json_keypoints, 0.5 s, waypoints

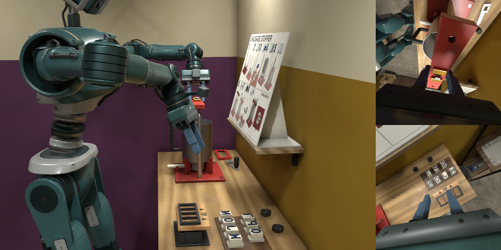R 425 -188 1041, 41 -6 -91, -15 -99 0, 40. L 383 322 1098, 8 -48 -87, 99 17 0, 40. Base. Camera 504 -1284 1326, -10 98 -20, 100 9 -1
{"right": {"points": [375.6, -180.0, 1150.4, 429.5, -158.1, 1041.3, 420.5, -217.0, 1041.3]}, "left": {"points": [372.9, 379.4, 1203.3, 412.3, 326.9, 1098.5, 353.4, 316.9, 1098.4]}, "base": [0.0, 0.0, 0.000]}

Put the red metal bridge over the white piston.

{"right": {"points": [375.6, -180.2, 1150.4, 429.5, -158.3, 1041.3, 420.5, -217.2, 1041.2]}, "left": {"points": [370.8, 378.5, 1192.8, 405.6, 325.3, 1088.0, 356.6, 316.6, 1087.9]}}
